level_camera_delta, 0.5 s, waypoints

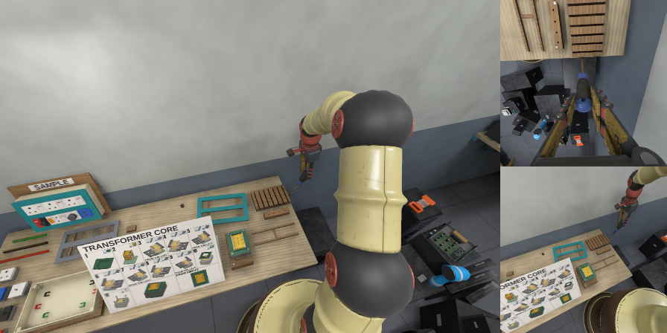R 262 735 607, 16 99 4, -26 0 97, 31. Base. Camera 1684, 0 75 66, 100 0 0

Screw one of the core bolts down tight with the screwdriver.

R487496496498500506494 B500500500
